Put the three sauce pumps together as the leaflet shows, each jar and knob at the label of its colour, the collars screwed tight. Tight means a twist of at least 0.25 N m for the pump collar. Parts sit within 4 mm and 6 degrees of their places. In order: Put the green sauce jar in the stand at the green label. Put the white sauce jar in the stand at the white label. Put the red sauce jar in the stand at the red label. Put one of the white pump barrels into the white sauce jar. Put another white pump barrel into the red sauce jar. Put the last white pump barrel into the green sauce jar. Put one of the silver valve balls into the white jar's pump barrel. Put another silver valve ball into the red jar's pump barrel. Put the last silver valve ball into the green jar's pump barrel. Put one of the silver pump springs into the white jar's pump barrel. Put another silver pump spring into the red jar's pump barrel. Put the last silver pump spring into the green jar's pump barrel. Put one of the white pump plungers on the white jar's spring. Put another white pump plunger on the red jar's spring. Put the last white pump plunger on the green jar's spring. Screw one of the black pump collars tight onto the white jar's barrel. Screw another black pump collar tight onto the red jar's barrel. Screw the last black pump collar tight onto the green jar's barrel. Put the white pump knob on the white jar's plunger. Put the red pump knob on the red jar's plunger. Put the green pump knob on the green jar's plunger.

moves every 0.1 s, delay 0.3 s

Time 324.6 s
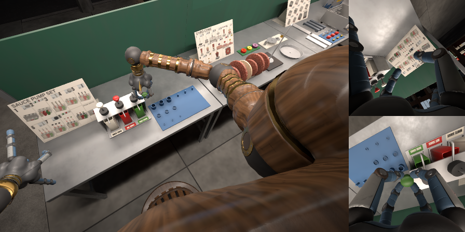C559 R451684403501600500419501558032t500476678i525500679m500527678r474500678e552617372 L340673298462566565414500449057t500539679i646500658m500462679r355500658e354595154

R480490502
R487501501
R495505501
R500505500
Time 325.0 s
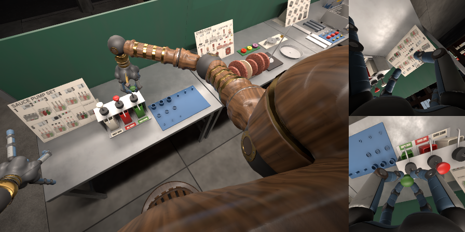C559 R436673404500600500414500552032t500476678i525500679m500527678r474500678e538608376 L340673298462566565414500449057t500539679i646500658m500462679r355500658e355595154

R503503499
R503501499
hold
hold
